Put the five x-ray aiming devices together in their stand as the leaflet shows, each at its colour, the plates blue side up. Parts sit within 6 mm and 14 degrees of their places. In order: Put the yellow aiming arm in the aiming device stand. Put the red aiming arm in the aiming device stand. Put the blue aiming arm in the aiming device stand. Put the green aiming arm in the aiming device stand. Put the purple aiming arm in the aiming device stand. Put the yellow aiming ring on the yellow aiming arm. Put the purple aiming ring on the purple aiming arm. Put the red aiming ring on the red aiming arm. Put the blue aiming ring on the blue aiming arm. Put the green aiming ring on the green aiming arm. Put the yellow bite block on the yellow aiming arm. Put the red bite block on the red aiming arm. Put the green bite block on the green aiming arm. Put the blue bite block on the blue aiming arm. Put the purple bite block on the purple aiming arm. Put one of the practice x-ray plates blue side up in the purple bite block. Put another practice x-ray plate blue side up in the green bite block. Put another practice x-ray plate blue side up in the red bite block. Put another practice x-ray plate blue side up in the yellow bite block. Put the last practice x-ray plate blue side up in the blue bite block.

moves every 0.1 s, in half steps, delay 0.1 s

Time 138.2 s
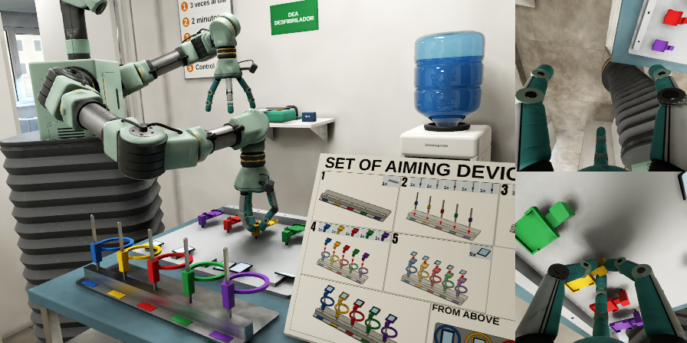C512 R494590514498600497401498510014t500486646i512507645m486508646e441533469 L476524608500600500508500400142t500582647i571459647m429459647e450473673

R484418488
R469404474
R444414451
R422436431502500500500
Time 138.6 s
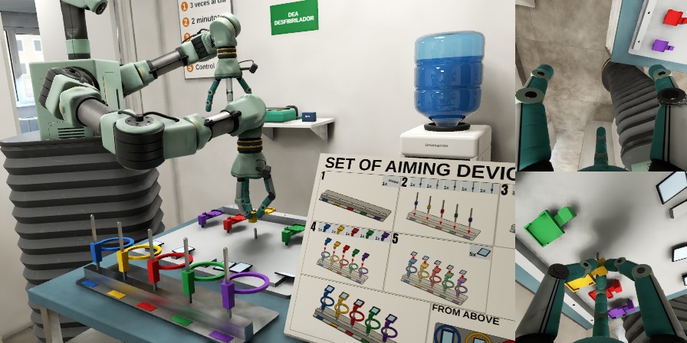C512 R492579512498600497401499510014t500485646i512507645m486508646e441527466 L476524608500600500508500400142t500582647i571459647m429459647e450473673

R408454415t500507497i493495497m510494495
R402460412502500500500
R402462412502500500500
R404462412502502500500i493496496m509493495
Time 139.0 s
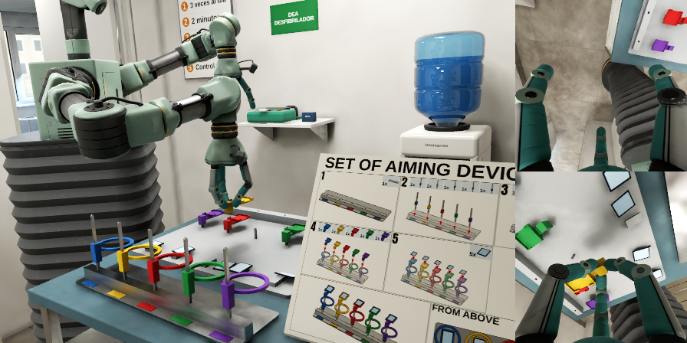C512 R478570498499600498401499510014t500485646i512507645m486508646e426519453 L476524608500600500508500400142t500582647i571459647m429459647e450473673

R404462412t500505498i496498498m506495497
R404462412502502500500
R402462412
R402462412
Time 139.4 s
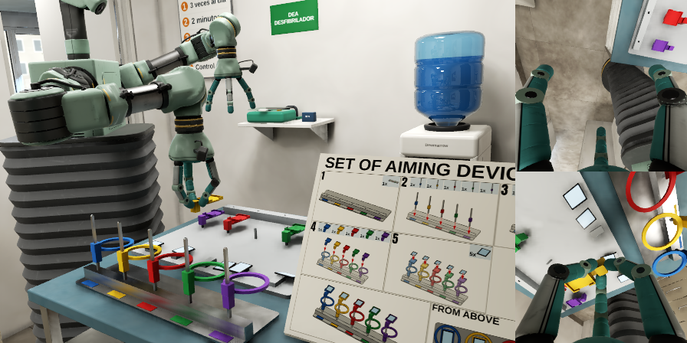C512 R461564483499600499401499511014t500485646i513507646m486508646e405510442 L476524608500600500508500400142t500582647i571459647m429459647e450473673

R402462412502500500500
R404462412
R411464418502502500500
R421468429
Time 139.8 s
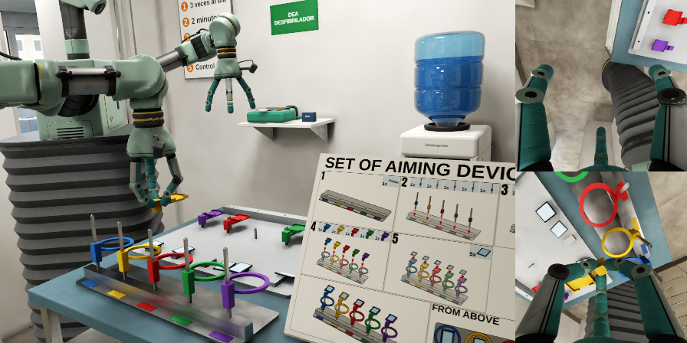C512 R443557465499600500401499511014t500485646i513507646m486508646e375491439 L476524608500600500508500400142t500582647i571459647m429459647e450473673

R438474443
R454482460
R475488477500500500500
R488494491
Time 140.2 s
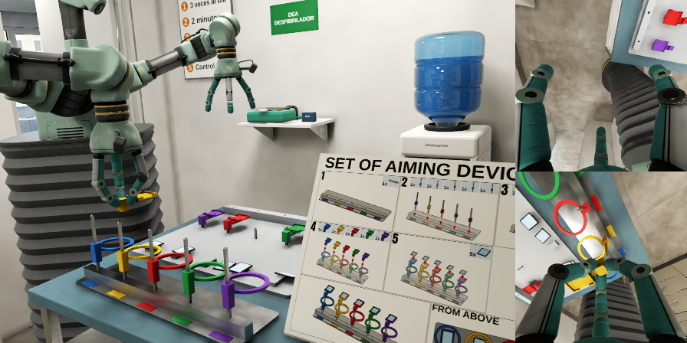C512 R433553456499600501401499512014t500485646i513507646m486508646e365485441 L476524608500600500508500400142t500582647i571459647m429459647e450473673

hold
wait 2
R497496503
hold
hold
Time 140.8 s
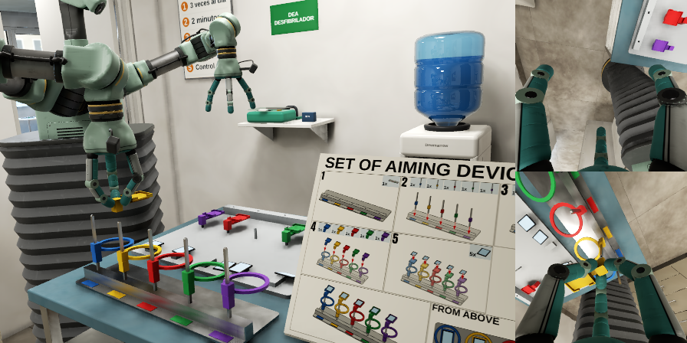C512 R432553454499600501401499512014t500485646i513507646m486508646e363484442 L476524608500600500508500400142t500582647i571459647m429459647e450473673

Rt500506497m506494496
hold
R498498501500500498500
hold
hold
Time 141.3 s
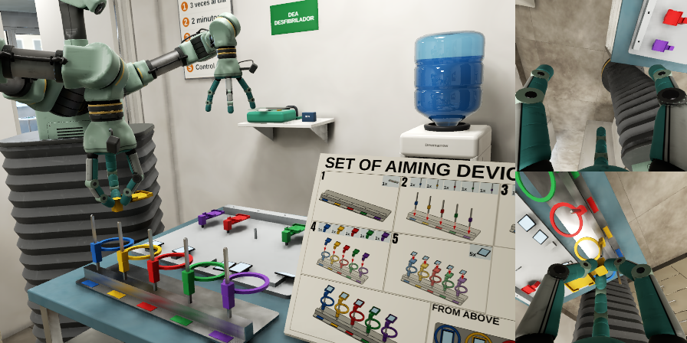C512 R432553455499600501401499512014t500485646i513507646m486508646e363484442 L476524608500600500508500400142t500582647i571459647m429459647e450473673

hold
Rm507494496
Rt500507497
hold
Ri495497498
Rm508494496
Rt500507496i495496497
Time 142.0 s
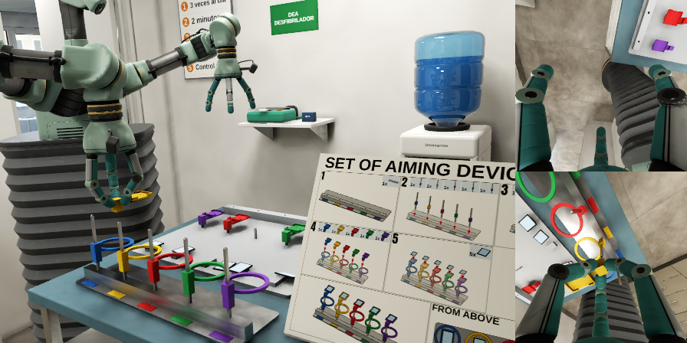C512 R432553454499600501401499512014t500485646i513507646m486508646e363484442 L476524608500600500508500400142t500582647i571459647m429459647e450473673

hold
Rt500508496i494496497m509493495
hold
hold
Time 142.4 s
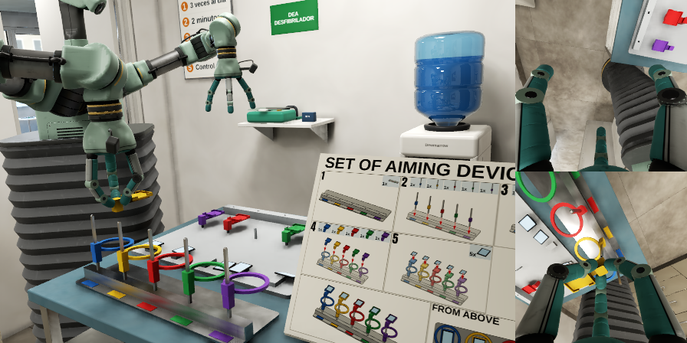C512 R432553454499600501401499512014t500485646i512506645m486508646e363484442 L476524608500600500508500400142t500582647i571459647m429459647e450473673

hold
R498510501502500500500
R498522501
R498526501e505514495
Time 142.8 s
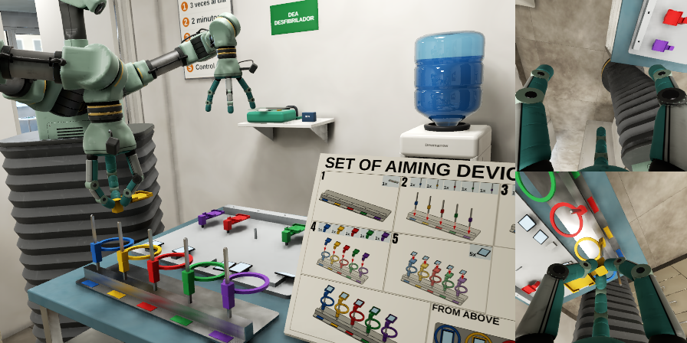C512 R432555454499600502401499512014t500485646i512507646m486508646e363485442 L476524608500600500508500400142t500582647i571459647m429459647e450473673

R498522501e507516496
R498518501
R498516501
hold
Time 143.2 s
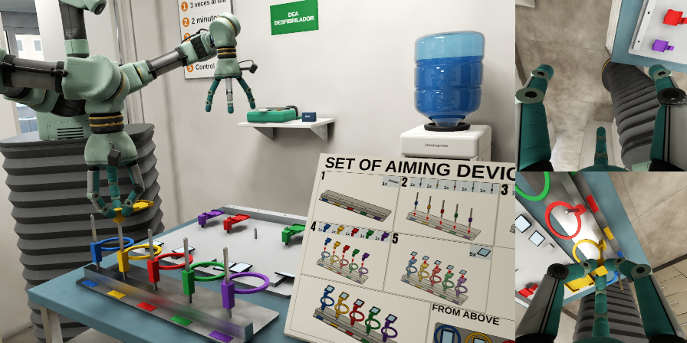C512 R432559454499600502401499512014t500485646i512507646m486508646e364486441 L476524608500600500508500400142t500582647i571459647m429459647e450473673

hold
R497498503
hold
hold
R496508501
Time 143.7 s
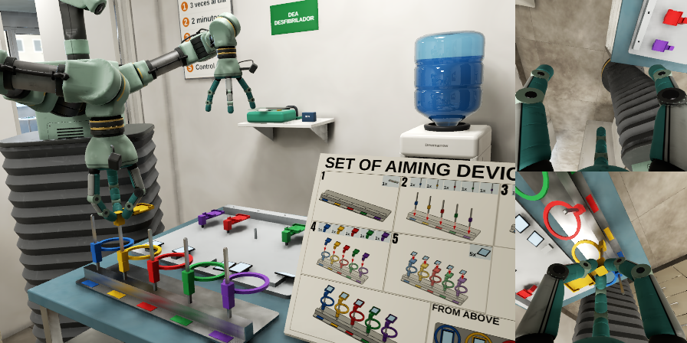C512 R432560455499600502401499512014t500485646i512506645m486508646e364487441 L476524608500600500508500400142t500582647i571459647m429459647e450473673

R496518501
R498518501
R498510501t500506497i495497497m507494496
R498502501498500501500t500502499i498499499m502498499
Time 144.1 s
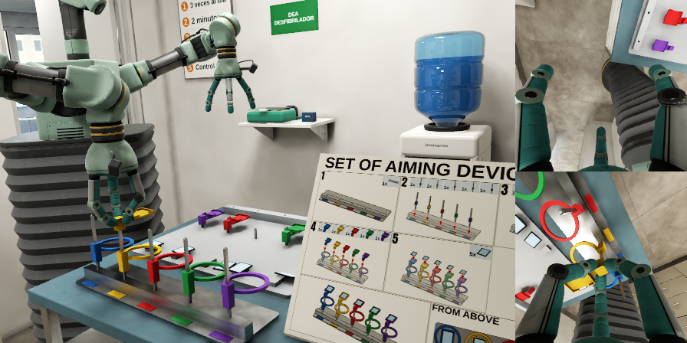C512 R432563454499600502401499512014t500485646i512507645m486508646e364487441 L476524608500600500508500400142t500582647i571459647m429459647e450473673

R498498501t500499500i501500500m499500500
Rt500498500i502501500m498501500
Rt500497500i503502500m497502500
Rt500496500i504502500m497502500
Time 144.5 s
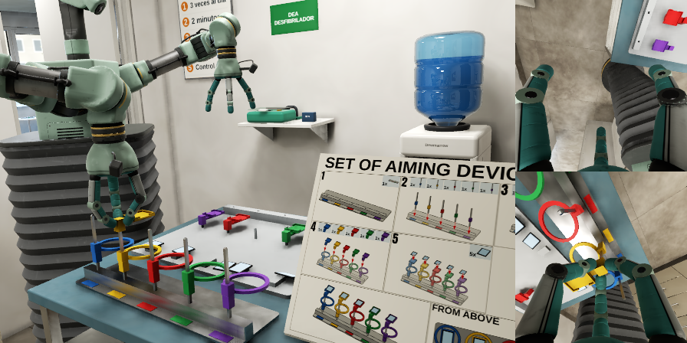C512 R432563454498600501401498512018t500483646i514507645m484509646e365487441 L476524608500600500508500400142t500582647i571459647m429459647e450473673

Rt500496500i505503500m497502500
Rt500496500i504503501
hold
Rt500498501
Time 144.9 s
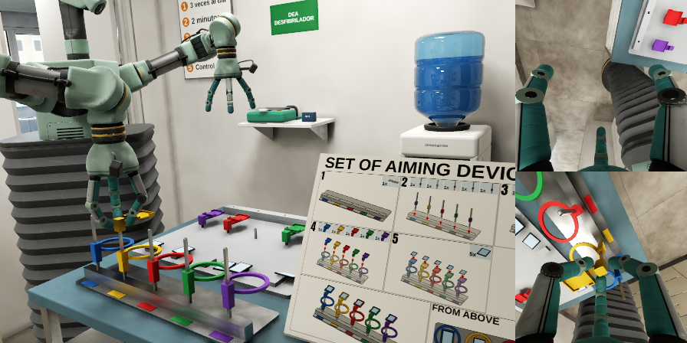C512 R432563454498600501401498512028t500478646i519511646m481511646e365487441 L476524608500600500508500400142t500582647i571459647m429459647e450473673

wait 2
R500478506
R505460514
R520450542m499501500
R538456571
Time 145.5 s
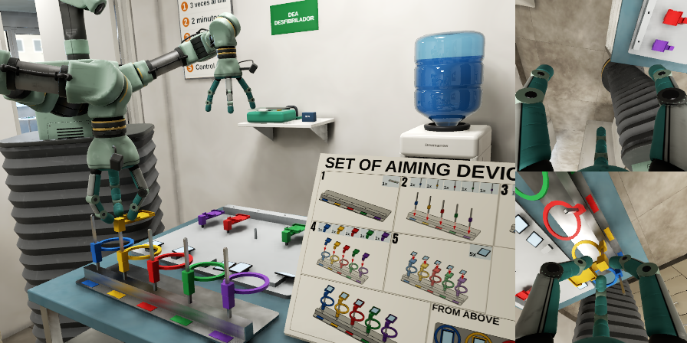C512 R433558456498600501401498512029t500477647i519511646m481511646e366487441 L476524608500600500508500400142t500582647i571459647m429459647e450473673

R552478596500498500500
R561502604
R562522606498498500500
R560532606
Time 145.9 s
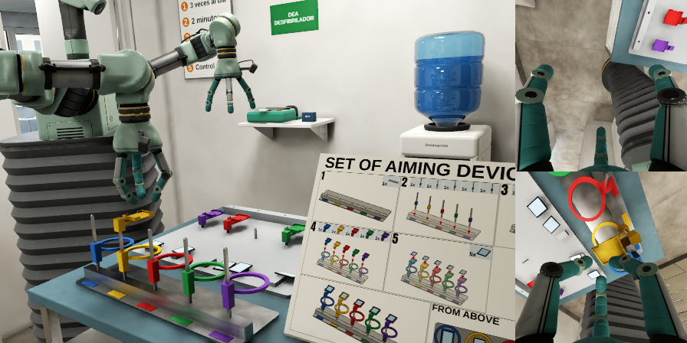C512 R443557473498600501401498511030t500477647i519511646m480512646e383495439 L476524608500600500508500400142t500582647i571459647m429459647e450473673

R558538605
R558542605498500500500
R558546605e632586539
R559546603
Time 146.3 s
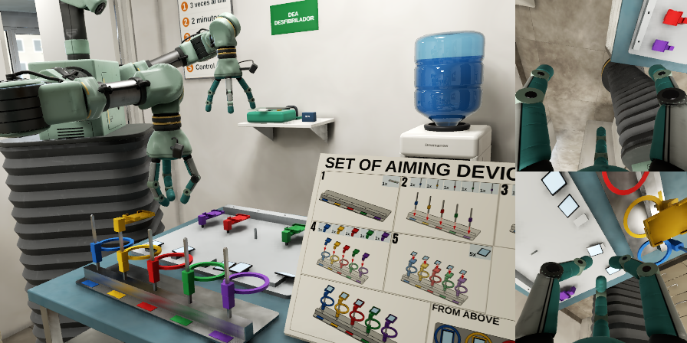C512 R453564489498600500401498511030t500477647i519511646m480512646e399507440 L476524608500600500508500400142t500582647i571459647m429459647e450473673

R559546603498498500500
R557548603
R557548603
R555546600
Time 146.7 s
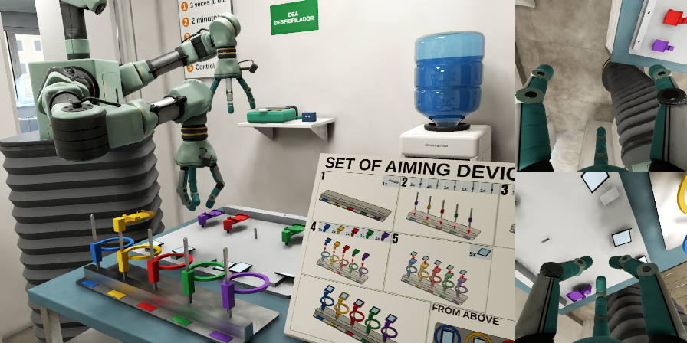C512 R463572507498600499401498510030t500477647i519511646m480512646e421520450 L476524608500600500508500400142t500582647i571459647m429459647e450473673

R551542593498500500500
R546536581
R535528565
R526520546
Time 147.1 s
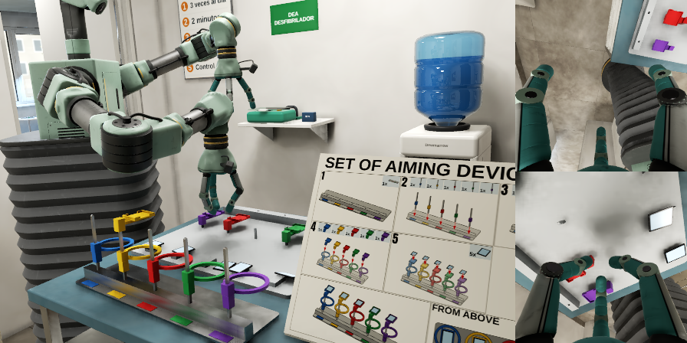C512 R473581523497600498401498510030t500477647i519511646m480512646e438530465 L476524608500600500508500400142t500582647i571459647m429459647e450473673

R512510528
hold
hold
hold
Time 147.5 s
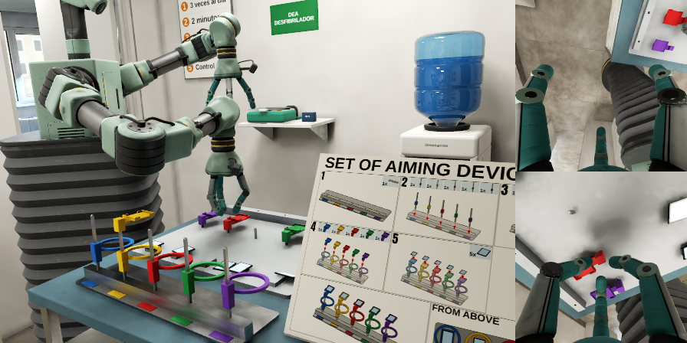C512 R475582527498600498401498510030t500477647i519511646m480512646e441531468 L476524608500600500508500400142t500582647i571459647m429459647e450473673

hold
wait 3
R498514501t500502499i498499499m501499499
R500532502498500500500t500506498i494497498m506497498
R499542504t500502500i499500500m501500500
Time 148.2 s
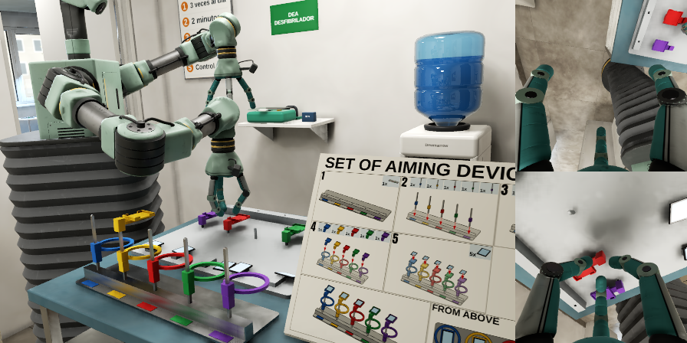C512 R475584527498600498401498510028t500478646i518511646m480511646e441531468 L476524608500600500508500400142t500582647i571459647m429459647e450473673

R499538504t500503499i496498499m504498499
R498524501t500498501i502501501m499500501
R498510501i502501501m499500501
hold
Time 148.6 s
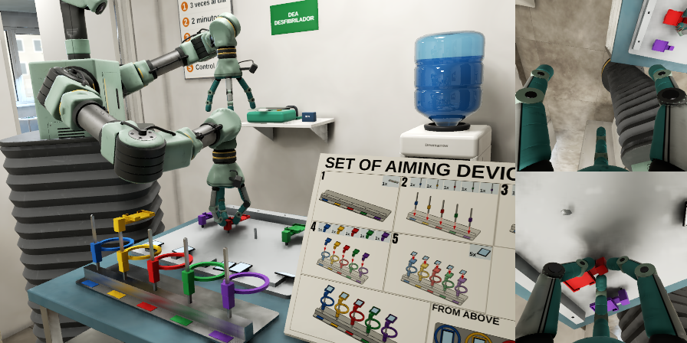C512 R475590527498600497401498510023t500480646i516509646m483510645e440535469 L476524608500600500508500400142t500582647i571459647m429459647e450473673

Rt500503500i498499501m502499501
Rt500505500i497498500m503498500
Rt500505500i496497500m504498500
Rt500501499i497498499m503499499
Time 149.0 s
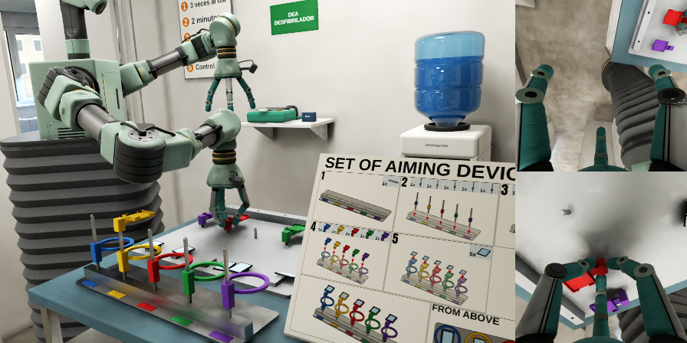C512 R475590527498600497401498510018t500483647i515509646m485509646e440535469 L476524608500600500508500400142t500582647i571459647m429459647e450473673

Rt500504498i493496497m507496497
Rt500505497i493496496m508495496
Rt500505498
hold
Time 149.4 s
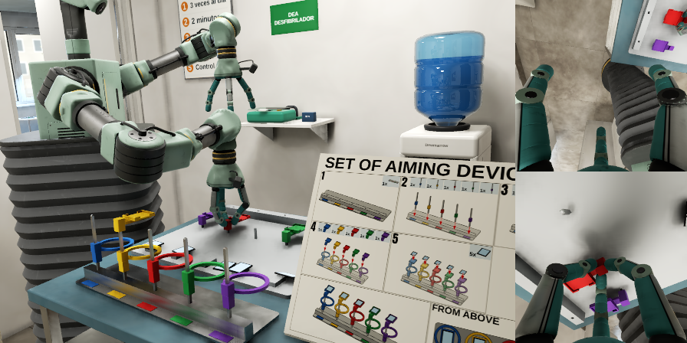C512 R475590527498600497401498510015t500484645i513507646m486508646e440535469 L476524608500600500508500400142t500582647i571459647m429459647e450473673

hold
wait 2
R498474501
R497448497
R492418482
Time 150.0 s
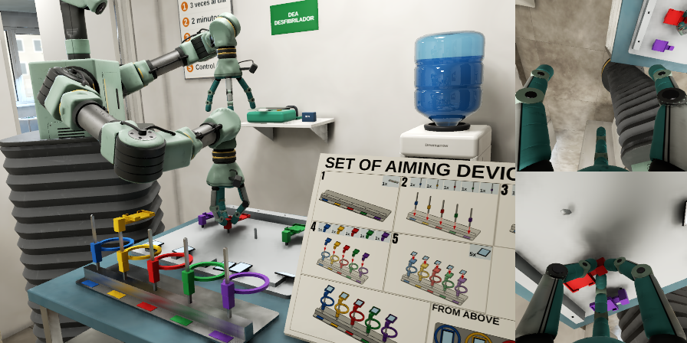C512 R475588527498600497401498510014t500484646i512507645m486508646e440535469 L476524608500600500508500400142t500582647i571459647m429459647e450473673

R486404457
R474414423500500498500
R464434396
R458454378
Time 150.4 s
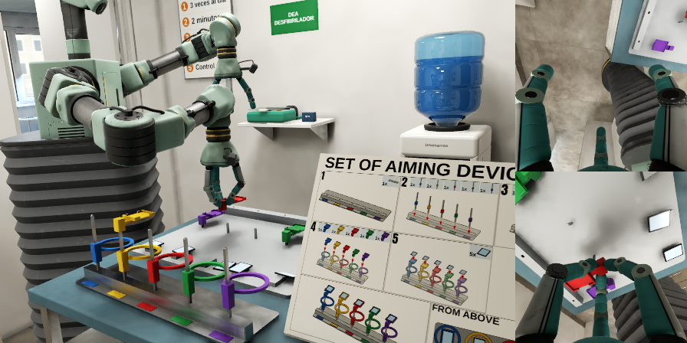C512 R473574518499600497401499510014t500484646i512507645m486508646e438525463 L476524608500600500508500400142t500582647i571459647m429459647e450473673

R458462372502500500500
R460464372
R460462372
R460462372500502500500i495498498
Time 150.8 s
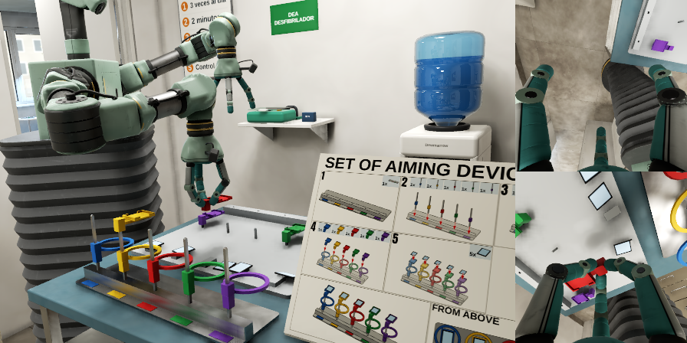C512 R466567496499600499401499510014t500484646i512507645m486508646e420516448 L476524608500600500508500400142t500582647i571459647m429459647e450473673

R460460372
R460462372
R458462372500500498500
R458462372
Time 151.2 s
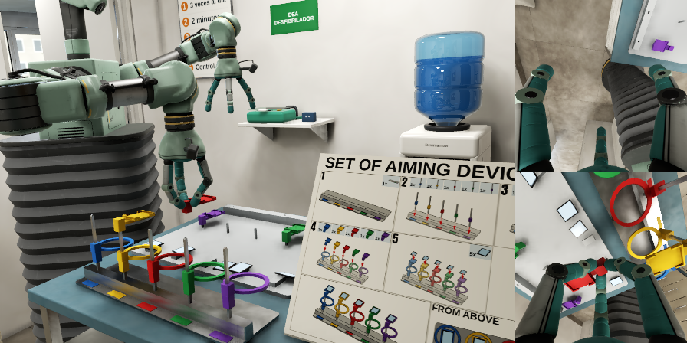C512 R459561473499600499401499511014t500484646i512507645m486508646e400506441 L476524608500600500508500400142t500582647i571459647m429459647e450473673

R459462374
R461464383
R465468394
R471474417
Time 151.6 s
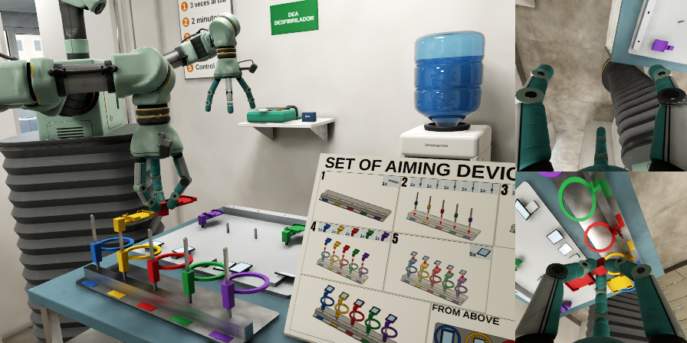C512 R453555451500600499401500511014t500484646i512507645m486508646e385497438 L476524608500600500508500400142t500582647i571459647m429459647e450473673

R480480439500502500500
R487486468
hold
R496496499
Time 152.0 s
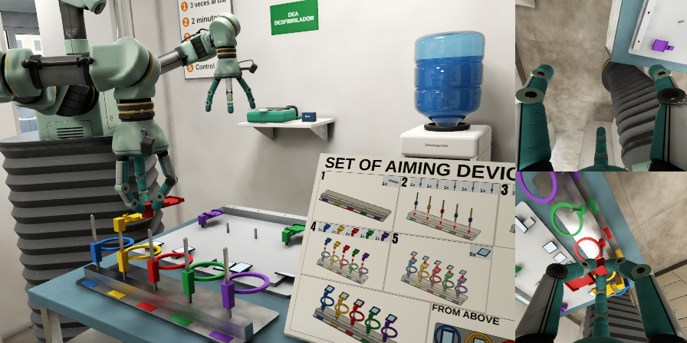C512 R450552441500600500401500512014t500484646i512507645m486508646e379494439 L476524608500600500508500400142t500582647i571459647m429459647e450473673

hold
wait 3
Rt500505498i496497498
hold
hold
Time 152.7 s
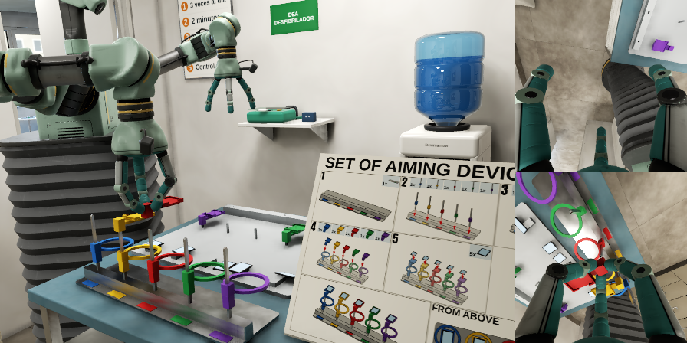C512 R450553441500600500401500512014t500484646i513507645m486508646e379494439 L476524608500600500508500400142t500582647i571459647m429459647e450473673

hold
hold
R498496501500500498500
hold
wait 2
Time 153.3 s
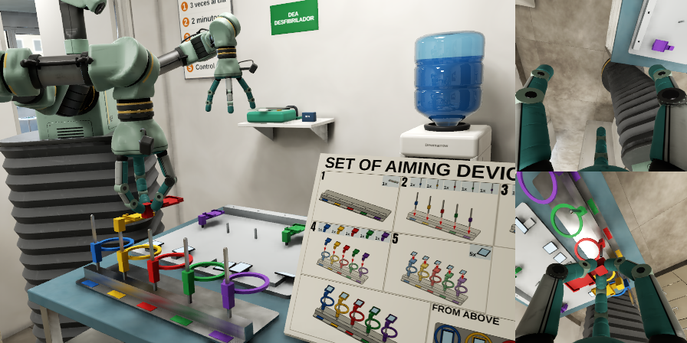C512 R450552441500600500401500512014t500484646i513507645m486508646e379494439 L476524608500600500508500400142t500582647i571459647m429459647e450473673

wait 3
R497512503502502499500
R497526505505504497500e496510499
R497530503e496510499
R497524503503502497500e502514499
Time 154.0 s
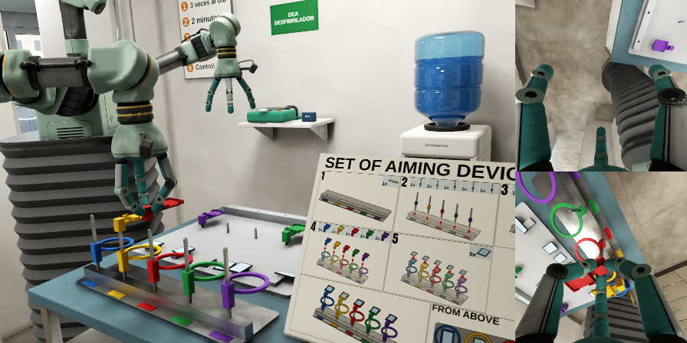C512 R450555441501600501401501513014t500484646i513507645m486508646e378494439 L476524608500600500508500400142t500582647i571459647m429459647e450473673

R498518501e504508499
R498516501
R498510501
Ri495499499
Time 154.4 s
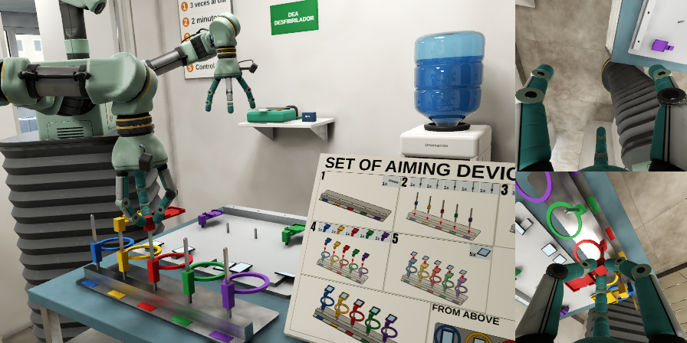C512 R450559441502600502401502514014t500484646i513507645m486508646e378495439 L476524608500600500508500400142t500582647i571459647m429459647e450473673

hold
hold
R498502501498500500500i495497497
R498508501498498501500
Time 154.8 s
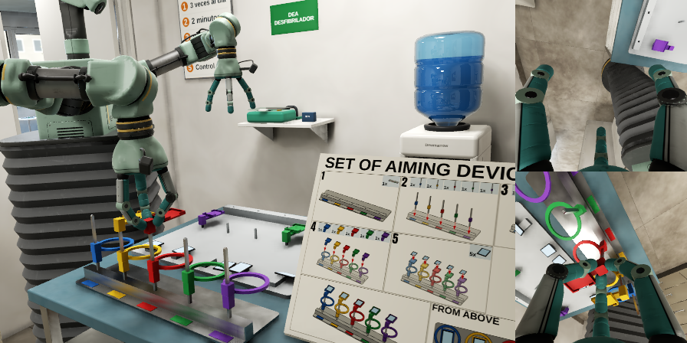C512 R450560441502600502401502514014t500485646i513508646m486508646e378495439 L476524608500600500508500400142t500582647i571459647m429459647e450473673

R498514501
R500514502
hold
R498504501t500504498i496498498m505496497
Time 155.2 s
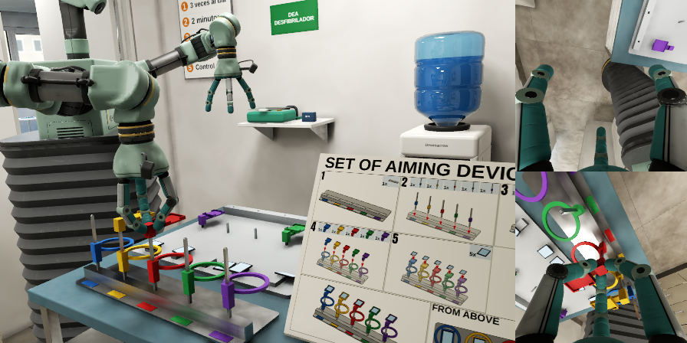C512 R450562441501600502401501513014t500485646i513507646m486508646e378495438 L476524608500600500508500400142t500582647i571459647m429459647e450473673

Rt500501499i499499499m502499499
Rt500499500i501500500m499500500
Rt500498500i502501500m498501500
Rt500497500i503502500m497502500
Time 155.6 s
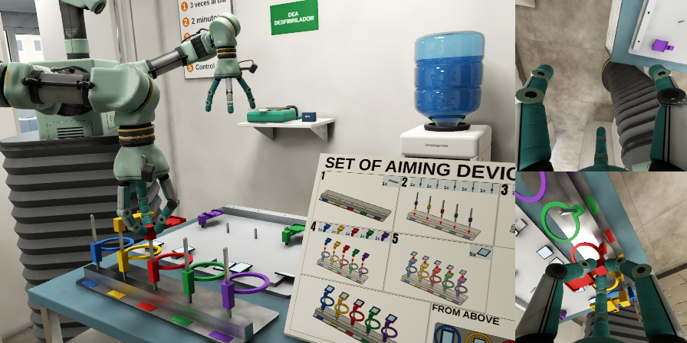C512 R450563441502600501401501513016t500484646i513507646m486508646e378495438 L476524608500600500508500400142t500582647i571459647m429459647e450473673

Rt500496500i504502500m497502500
R500496502i504503500m497502500
Rt500497501i503502501
Ri503502501m498501501
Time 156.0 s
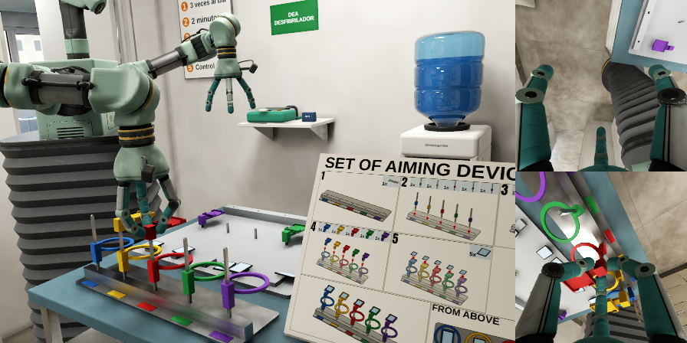C512 R450563441502600502401501513025t500479646i517510646m482511646e378496438 L476524608500600500508500400142t500582647i571459647m429459647e450473673

hold
Rt500499500
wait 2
R500478506
R507460512
R531448534
